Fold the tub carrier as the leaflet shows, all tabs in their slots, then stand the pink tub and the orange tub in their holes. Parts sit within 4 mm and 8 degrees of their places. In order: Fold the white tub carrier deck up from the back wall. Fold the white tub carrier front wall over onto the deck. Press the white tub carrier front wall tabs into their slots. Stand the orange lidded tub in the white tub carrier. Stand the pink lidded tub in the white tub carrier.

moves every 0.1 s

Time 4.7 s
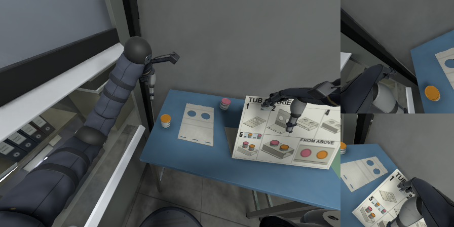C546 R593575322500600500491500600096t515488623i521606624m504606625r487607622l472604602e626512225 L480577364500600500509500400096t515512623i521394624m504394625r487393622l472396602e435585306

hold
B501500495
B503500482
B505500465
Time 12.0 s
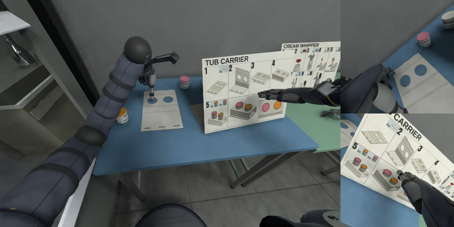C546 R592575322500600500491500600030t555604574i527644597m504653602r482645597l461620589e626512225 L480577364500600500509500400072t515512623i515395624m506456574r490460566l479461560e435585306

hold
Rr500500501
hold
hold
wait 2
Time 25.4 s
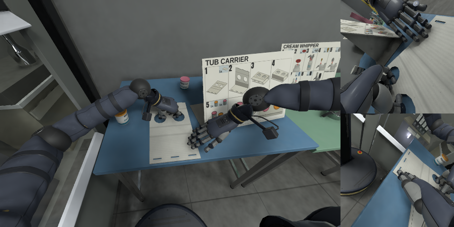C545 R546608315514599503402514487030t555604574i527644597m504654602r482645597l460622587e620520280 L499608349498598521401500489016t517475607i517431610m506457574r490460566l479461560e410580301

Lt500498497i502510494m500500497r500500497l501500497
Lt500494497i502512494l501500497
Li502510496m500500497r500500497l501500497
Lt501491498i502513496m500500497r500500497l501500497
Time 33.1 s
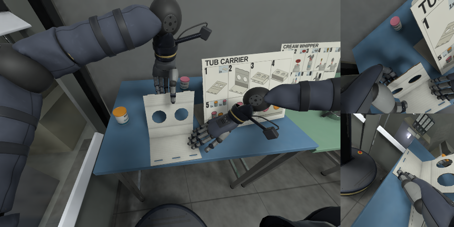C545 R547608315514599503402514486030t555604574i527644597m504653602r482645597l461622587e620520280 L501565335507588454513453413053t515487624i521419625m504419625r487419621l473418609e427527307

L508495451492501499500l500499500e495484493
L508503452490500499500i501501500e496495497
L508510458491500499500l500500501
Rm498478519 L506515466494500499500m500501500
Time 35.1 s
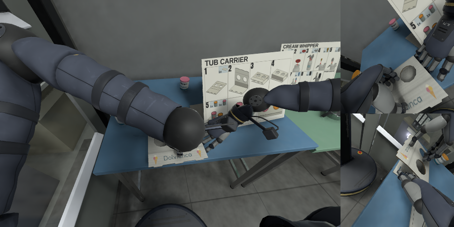C545 R547609315514599503402514487031t555604574i527644597m505656599r482644598l458624581e620521280 L506591304501600494514494401056t514489624i521419625m504417625r487419621l473418609e434520306

Rm499474522r501502498l499501500 L499503501508500502500t501491500i500502500m500504500
Rm499474523r501503497 Lt501485499i500505500m500506500
Rl500500501 Lt501481498i500508500m500505500
Rm499473523l501500501 Lt501500500i500499500m500499500
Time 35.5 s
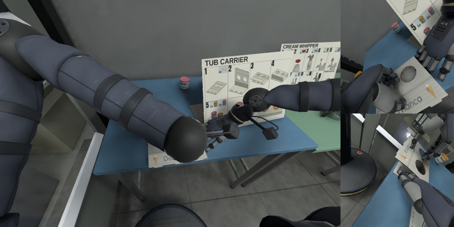C545 R547608315514599503402514487031t555604574i527644597m505655600r482645597l458624582e620521280 L506591304500600499514499401040t515478624i521424625m504423625r487419621l473418609e437518305

Rm499474522 Lt500507500i500497500
Lt500511501i500496500
Rl501498503 Lt500511501
L500502502502499500500t500516500i500494500m500494500r500494500l500494500
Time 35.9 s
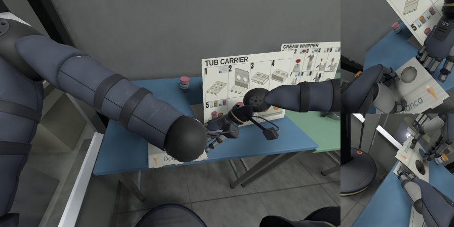C545 R547609315513599503402514487031t555604574i527644597m505655600r482645597l459624584e620521280 L506591304500600500515500401050t515485624i521420625m504420625r487419621l473417610e437518305

L499501504505499501500t500518500i500492500m500492500r500493500l500492499
Rr500501499 L499501506505499501500t500516499i500494500
L499503506504499501500t500519498i500490500m500490500r500490500l500492497
Rm498475521 L498505507r500492500l500495498
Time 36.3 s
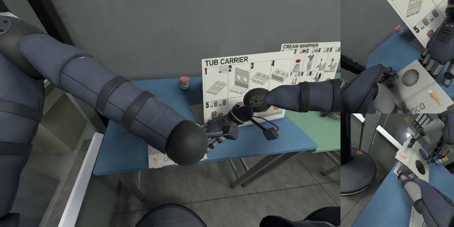C545 R547609315513599503402514487031t555604574i527644597m505655600r482646596l460623585e620521280 L505591307499600506516506401081t515505623i521409626m504409625r487408622l473407607e438517305

L498506508t501518497i500490501m500488500r500487500l500491496
Rr500499501 L498507509t501510498i500493500m500493500r500493500
L498508510499500500500t501513495i500489497m500488499r500491499l499490495
Rr500499501 L498509511t501514494i500488495m500487497r500488497l499490494
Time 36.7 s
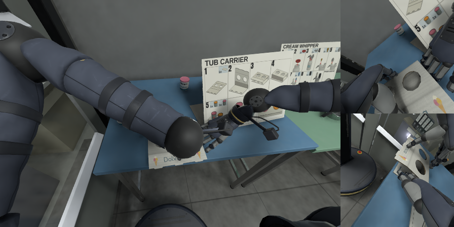C545 R547609315513599503402514487031t555604574i527644597m504655600r482645597l460623585e620521280 L505593310499600505516505401096t515518621i521401626m504398625r487398622l472398604e437519306

Rm499476521 L498509511499500500500t501512494l500493496
L499510508496500500500t501506496l500496497
L499511505493500499500t501502498
Rm499476520 L499511503491500499500t501497500
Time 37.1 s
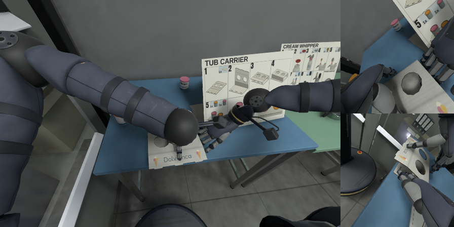C545 R547609315513599503402514487031t555604574i527644597m504656600r482645597l460623585e620521280 L504596313501600496516496401096t515530614i521392623m504388623r487388619l472391599e433522307

L500511501492500499500t503494502e494508502
Rm500477520 L500510500495500499500t500493503e497505501
Rm500476521 Lt501494503i500507503m500503501r500506503l500506504
Rm500475521 Lt501497501r500509503l500508505
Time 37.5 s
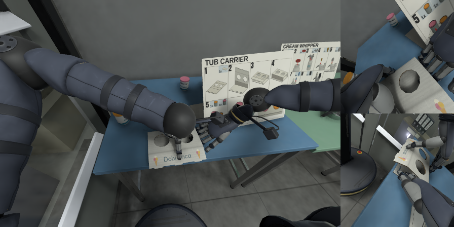C545 R547608315514599503402514487031t555604574i527644597m504656599r482645597l460623585e620521280 L505597312502599489515489402096t515525617i521390622m504389623r487391620l472394601e431524307

Rm499475521 Lt501495502i500511504m500505502r500510502l500508505
hold
Rm499475521 Lr500502501
Rm499474521 Lr500503501
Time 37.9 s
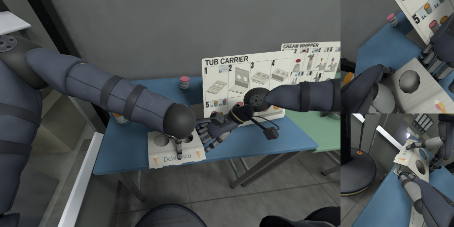C545 R547608315513599503402514487031t555604574i527644597m505655600r482645597l460623585e621521280 L505597312502599490515490402096t515524617i521392623m504393625r487394621l472399604e431524307

Lt500495501
Rm499474521 Lt500496501i500507503r501502500
Rm499473522 Lt500498500
Lt500500499i500506502m500499500
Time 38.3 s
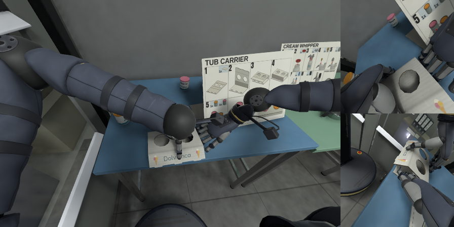C545 R547608315513599503402513487031t555604574i527644597m505655600r482645597l460623585e621521280 L505598312502599490515490402096t515523617i521392623m504393625r488394621l472400604e431524307

Lt500501499
L499506499498500500500t500501499i500505502r500503501
Rm499473522 L499508498498499501500t500499501
Rm499472522 L499509498502499502500t501494503i500507503m500501500
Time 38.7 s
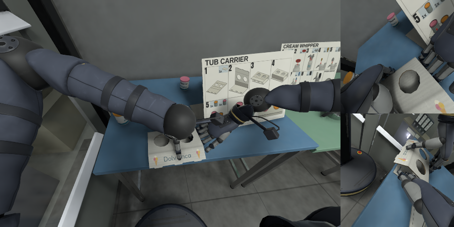C545 R547608315513599503402513487031t555604574i527644597m504655600r482645597l460623585e621521279 L505598312502599490516490402096t514526615i521391623m504392625r488395621l472400604e431524307

L500511498505500502500r500502501
Rm499471523 L499512498507500502500
L499512498507500502500i500508503
Rm500471523 Lt500497501i500509503
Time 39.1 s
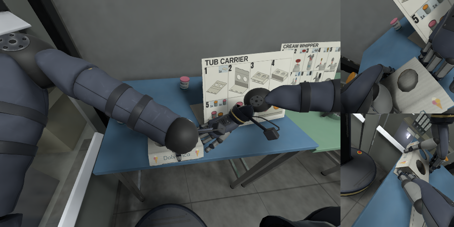C545 R547608315513599503402513487031t555604574i527644597m504655600r482645597l460623585e621521279 L505599312500600500516500401096t515523617i521391623m504393625r488395621l472399604e436523308

hold
Rm500470523 Li500511504l500495497
hold
Rm500470524
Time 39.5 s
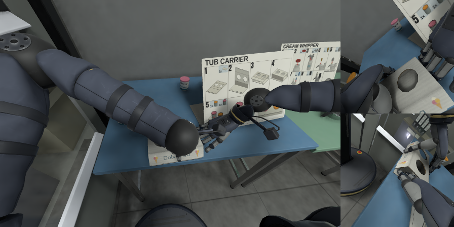C545 R547608315513599503402513487031t555604574i527644597m504655600r482645597l460623585e621521279 L504600312500600502516502401096t515523617i521391623m504393625r488395621l472396602e436523308

L499509498r500501500l500498499
L499510497499500500500
L498512498502501501500
L498513499504501502500i500510504r500502501l500502501
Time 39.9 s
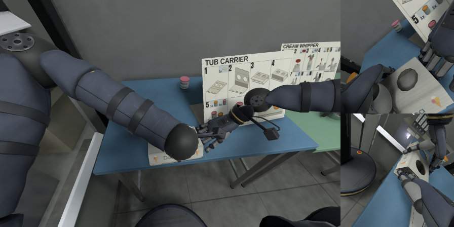C545 R547608315513599504402513487030t555604574i527644597m504654601r482645597l460623585e621521279 L504600312500600506516506401096t516523617i521390623m504393625r488395621l472394601e437523308

L499512499502500502500
Rm501471523 L499511499
Lr500501500l500498499
hold
R502507502499500493500m501471523 Li499511504
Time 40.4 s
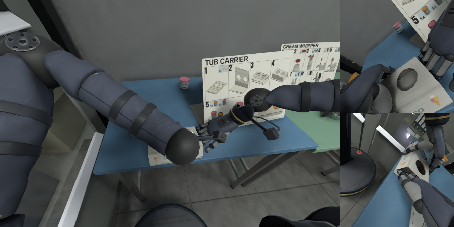C545 R547608315513599504402513487030t555604574i527644597m504655601r482645597l460623585e621521280 L504601312499600509516509402096t515523617i522389622m504393625r488395622l472393601e439523308

R503511502498500497500 L499510500499500501500l500501501
R504515502497500502500 Ll500502501
R505518502497500505500m501472522 L498509501500500501500
R505519501497500505500 L498508503500500501500
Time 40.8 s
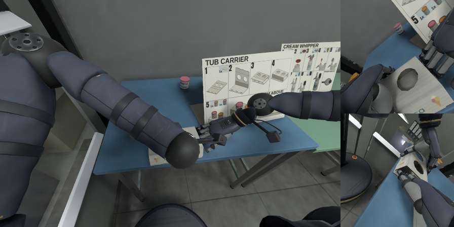C545 R547611315499600501401499487030t555604574i527644597m504653602r482645597l460623585e626529277 L505601312499599512516512402096t516523617i522390622m504393625r488396622l472395602e441523308

R504520501497500506500 L498507504500500501500t499496502l500498499
R503519501498500505500 L499506504500500501500
R504515501499500501500
Rm501473520 Lr500501500l500502501
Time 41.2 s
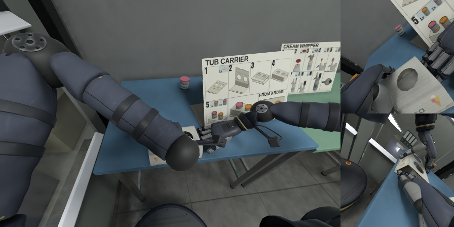C545 R546615315486599500402486487030t555604574i527644597m504653602r482645597l460623585e629538274 L504602313498599514516515402096t516523617i522390622m504393625r488396622l472393601e442523308

hold
Rm501474520 L499505501
Lt498497501r500501500l500498499
hold
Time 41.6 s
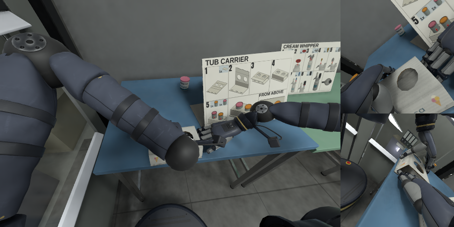C545 R546615315486599500402487487030t555604574i527644597m504653602r482645597l460623585e629538274 L504602313498599514516514402096t516523617i522390622m504393625r488397622l472395602e442523308

Rm502473521
Ll500502501
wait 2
Ll500498499
Rm501473522
hold
Rm502474521 Lt497496502i500510504l500502501
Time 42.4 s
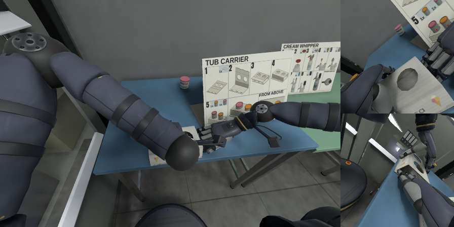C545 R546615315487599500402487487030t555604574i527644597m504654601r482645597l460623585e629538274 L504602313498599514516514402096t516523616i522390622m504393625r488397622l472393601e442523308

hold
R503507501499500493500 Lt498497501i500508503l500501501
R503500501500500487500 L499504500t500499500i499503501l500499499
R503494501502500479500m501473522 L500503498t501500500i499501500
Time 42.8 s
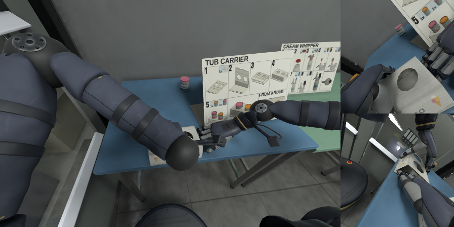C545 R546614315491600500401491487030t555604574i527644597m505654602r482645597l460623585e628535275 L504602313498599514516514402096t516523616i522389622m504393625r488397622l472395602e441523308

R502491501503500475500 Lt500499500
R501491500502500475500e465446522 Li500502501l500499500
R502497500501500482500e470459518 L499504501500500501500
Rm500474521 L499505501502500501500
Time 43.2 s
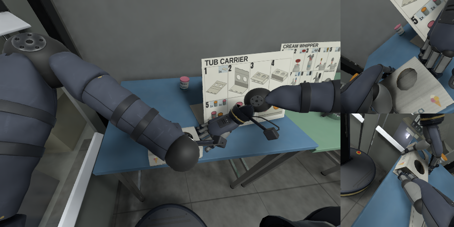C545 R547608315513599503402513488030t555604574i527644597m506655601r482645597l460623585e621521279 L504602312498599514516514402096t516525615i522388622m504393625r488396621l472393601e442523308

Rm499475521 L499504500503500501500t500498502
L499504500504500501500i500503501e506507502
Rm499474521 L499504500504500501500t500497502i500504502e506510503
R501506500m499474521 L499504501504499501500r500503500e506512504
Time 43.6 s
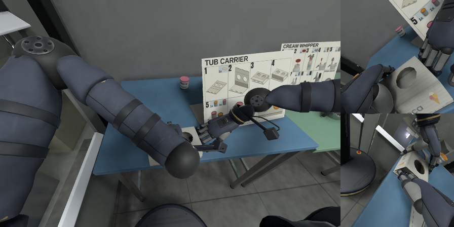C545 R547608315513599503402513488031t555604574i527644597m506655600r482645597l460623585e621521279 L504602312497598518515518403096t516524616i522388622m504393625r488396621l472394601e443525308

R501510500499499497500m498475521 L499503502503499501500t498497501i500505502e503512504
R502514500498499502500 L499503503t497497501r500504501e500512504
R503517501498500504500 L499502504i499505502e500507502
R504519501498500505500m499475520 L499502504i499505502e500503501
